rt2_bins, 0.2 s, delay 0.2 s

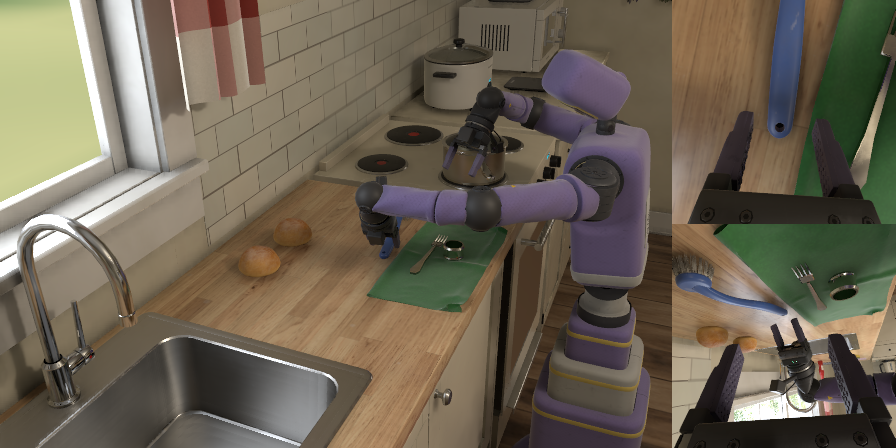R 363 16 145, 22 59 -78, -94 34 0, 66. L 462 247 43, 7 -54 -84, -99 -13 0, 46. Camera -70 1493 759, 42 -79 -44, -90 -44 -5

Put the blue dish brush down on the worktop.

0 128 128 128 128 128 128 8 116 149 150 122 127 153 24
